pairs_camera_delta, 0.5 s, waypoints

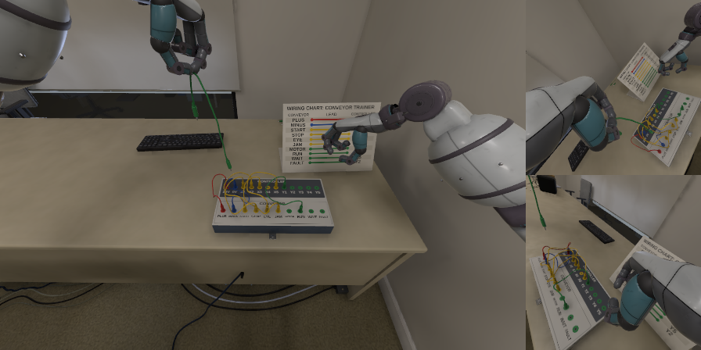R 232 -56 615, -21 78 59, -56 -59 58, 12, tips 24 35 133, 26 81 135, 9 55 93. L -149 -212 403, 0 71 70, -48 62 -62, 0, tips 24 -48 134, 28 -64 135, 9 -55 79. Base. Head 0 45. Camera 629, 0 -71 -71

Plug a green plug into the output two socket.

R: position x=-86 y=+10 z=-20 rotation rx=-1.7 ry=-2.0 rz=+1.9 grip=+1 thumb thumb_x=+0 thumb_y=+0 thumb_z=+0 index index_x=+0 index_y=+0 index_z=+0 middle middle_x=+0 middle_y=+0 middle_z=+0 | L: position x=+104 y=+4 z=-12 rotation rx=-0.2 ry=+4.1 rz=+3.4 grip=+1 thumb thumb_x=+1 thumb_y=-5 thumb_z=-3 index index_x=+1 index_y=+5 index_z=-3 middle middle_x=+0 middle_y=+0 middle_z=+0
